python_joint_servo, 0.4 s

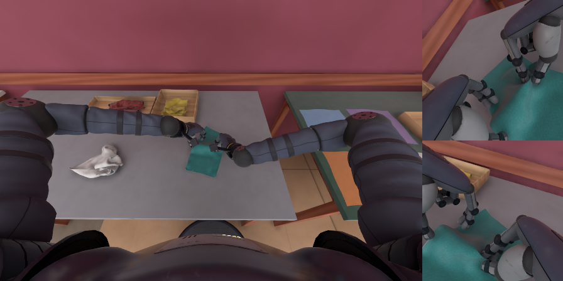R joints 77 32 -119 115 4 -60 133, 491 -20 35, 17 42 -89, 99 -7 15, 1, tips 15 34 126, 24 48 125, 7 52 127, -10 43 56, -22 41 51. L joints 86 37 -115 107 45 -38 56, 516 69 46, 0 0 -100, -78 63 0, 45, tips 15 -17 125, 24 -77 125, 7 -77 125, -10 -41 66, -22 -39 60. Torso joints 702. Base. Head 0 54. Camera 123 0 603, 58 0 -81, 0 -100 0
right.servo_j([1.349, 0.555, -2.068, 2.013, 0.069, -1.043, 2.319])
right.gripper.move(0.001)
right.move_thumb(0.015, 0.034, 0.126)
right.move_index(0.024, 0.048, 0.125)
right.move_middle(0.007, 0.052, 0.127)
right.move_ring(-0.010, 0.043, 0.056)
right.move_little(-0.022, 0.041, 0.051)
left.servo_j([1.501, 0.643, -2.002, 1.863, 0.780, -0.664, 0.978])
left.gripper.move(0.045)
left.move_thumb(0.015, -0.017, 0.125)
left.move_index(0.024, -0.077, 0.125)
left.move_middle(0.007, -0.077, 0.125)
left.move_ring(-0.010, -0.041, 0.066)
left.move_little(-0.022, -0.039, 0.060)
torso.move(0.702)
base.move(0.000, 0.000, 0.000)
head.move(0.001, 0.948)

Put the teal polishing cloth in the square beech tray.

right.gripper.move(0.000)
right.move_thumb(0.016, 0.052, 0.120)
right.move_index(0.022, 0.042, 0.123)
right.move_middle(0.006, 0.044, 0.123)
right.move_ring(-0.010, 0.042, 0.056)
right.move_little(-0.021, 0.041, 0.051)
left.servo_j([1.454, 0.635, -1.998, 1.833, 0.736, -0.649, 0.988])
left.gripper.move(0.046)
left.move_thumb(0.015, -0.016, 0.125)
left.move_index(0.024, -0.078, 0.125)
left.move_little(-0.021, -0.039, 0.059)
